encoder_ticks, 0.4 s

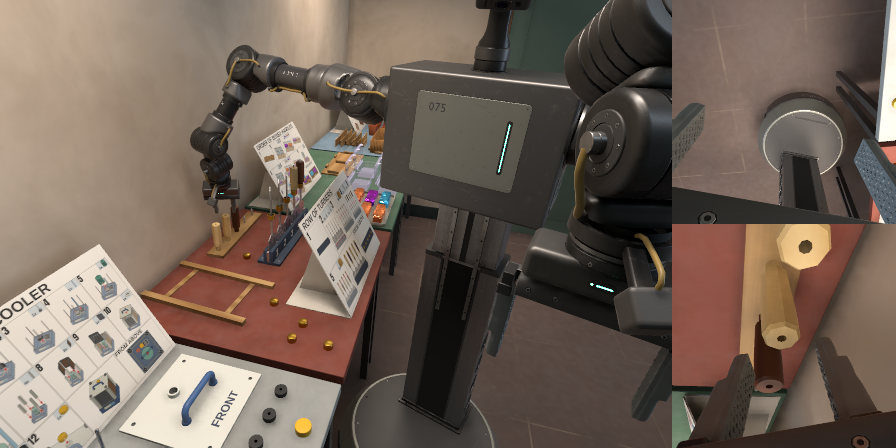R joints 22 99 -80 91 -49 -11 45, 97 -766 135, -31 -28 -91, 68 -73 0, 46. L joints 129 21 -129 85 -71 38 147, 581 252 465, 0 0 -100, 0 -100 0, 110. Torso joints 837. Camera 917 219 747, -74 -48 -47, -56 83 3
2299,3172,1133,3088,1489,1926,2559,46,3515,2288,585,3012,1237,2477,3725,110,837

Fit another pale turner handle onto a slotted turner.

2296,3156,1129,3075,1498,1922,2560,46,3515,2288,584,3011,1237,2478,3725,110,837
